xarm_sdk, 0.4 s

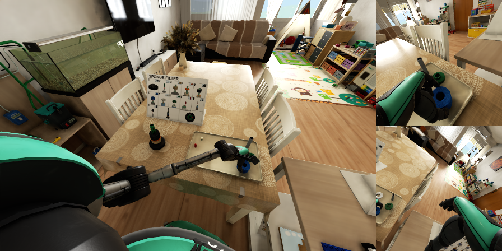R 444 -352 476, 0 0 -100, 100 0 0, 96, tips 15 -12 123, 21 106 124, 4 106 125, -13 107 122, -28 104 102. L 477 -92 37, -9 -37 -93, -96 27 -2, 33, tips 15 -13 124, 15 -78 125, 6 -44 70, -10 -40 62, -21 -39 56. Base. Head 23 42. Camera 102 32 614, 64 29 -71, 39 -92 -2
right.set_servo_cartesian([444.3, -351.9, 475.5, 179.9, 0.1, 90.1])
right.set_gripper_position(850)
right.move_thumb(14.9, -12.0, 123.1)
right.move_index(21.1, 105.6, 124.2)
right.move_middle(4.0, 106.2, 125.3)
right.move_ring(-12.5, 106.7, 121.6)
right.move_little(-28.2, 104.4, 102.2)
left.set_servo_cartesian([477.5, -91.8, 36.8, -178.8, -22.2, -106.2])
left.set_gripper_position(289)
left.move_thumb(14.7, -13.2, 124.2)
left.move_index(15.1, -78.0, 125.5)
left.move_middle(6.0, -43.8, 69.9)
left.move_ring(-9.7, -40.0, 61.8)
left.move_little(-20.6, -39.0, 55.9)
base.move(0.0, 0.0, 0.0)
head.move(23.0, 42.0)

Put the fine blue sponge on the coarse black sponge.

right.set_servo_cartesian([444.5, -351.9, 475.5, 179.9, 0.1, 90.1])
left.set_servo_cartesian([478.0, -90.7, 55.4, -178.8, -22.2, -106.2])
left.set_gripper_position(157)
left.move_thumb(15.6, -27.2, 123.1)
left.move_index(16.2, -64.4, 123.4)
left.move_middle(6.0, -43.8, 65.4)
left.move_ring(-9.7, -40.0, 58.8)
left.move_little(-20.6, -39.0, 53.5)
head.move(22.9, 42.0)
